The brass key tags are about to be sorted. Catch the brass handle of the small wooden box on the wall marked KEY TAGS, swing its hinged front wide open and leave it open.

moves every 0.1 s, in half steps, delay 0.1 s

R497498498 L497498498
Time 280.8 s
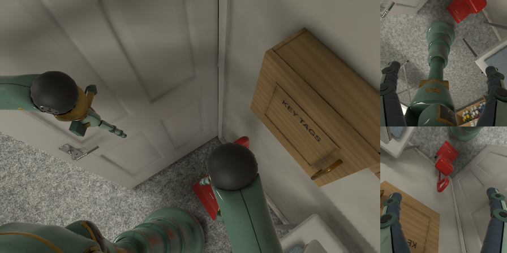C567 R503628270500600500402500520083t500451596i500549597e512591207 L436626301500600500598500480083t500550596i500451597e374594301

R497498498503500507500
R499496497503498517500
R504494498506496531500
R506492499509498547500
R508490498511500561500
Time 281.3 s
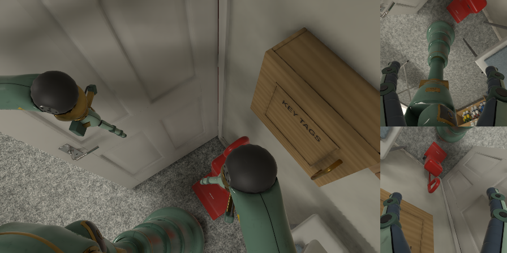C567 R504627270483598503403482518083t500450596i500549597e514596207 L436626301500600500598500480083t500550596i500451597e374594301

R512490501510502570500
R514492500510506574500
R514494500510510577500
R517496500508514576500
R524500500507518575500
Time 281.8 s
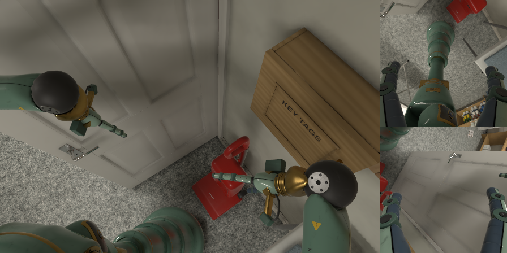C567 R507625271425565514438424518083t500450596i500549597e519609206 L437626301500600500598500480083t500550596i500451597e374594301

R529504500505520574500
R530506502502524574500
R535512502501528573500
R539518500502530572500
R543522498500532570500 L495500497
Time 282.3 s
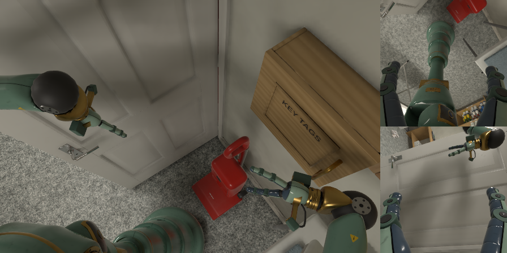C567 R515626272406509532498403522083t500450596i500549597e520613206 L437626301500600500598500480083t500550596i500451597e374594301

R546528497497534571500t500501500i500499500
R549536495496536570500t500503501i500497501
R552544495495538567500t500512503i500481504
R554552491495542567500t500503500i500496500
R554558489494542566500t500503499i500497499
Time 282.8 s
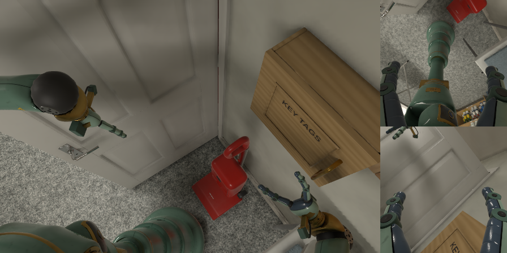C567 R530634273434456561564424514080t500454598i500545598e521618208 L436626301500600500598500480083t500550596i500451597e374594301

R553564483493544563500t500506499i500498499
R552572480493546563500t500512501i500483501
R547574477494544559500t500501499i500498499
R541570475494540552500t500505499i500497499
R531560475495534543500t500512499i500484498
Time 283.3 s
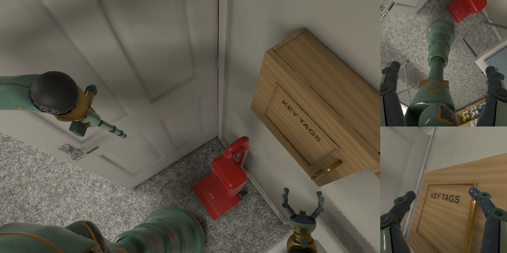C567 R547655268502440580595477480058t500464597i500532599e523625211 L436626301500600500598500480083t500550596i500451597e374594301

R522550479495528533500t500501499i500500498
R514536483496522524500t500500499i500500499
R508522488499514516500t500497499
R503512492500508507500
hold
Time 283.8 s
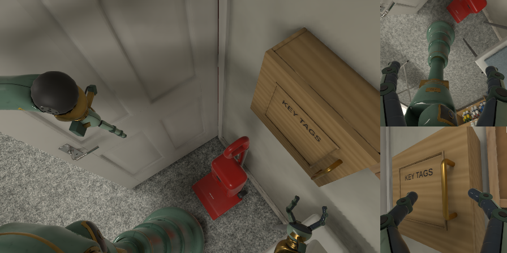C567 R553666264533447578592499461052t500468596i500530597e523630212 L436626301500600500598500480083t500550596i500451597e374594301

hold
R497498498500500500500
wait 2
R494494498
hold
R495496497
hold
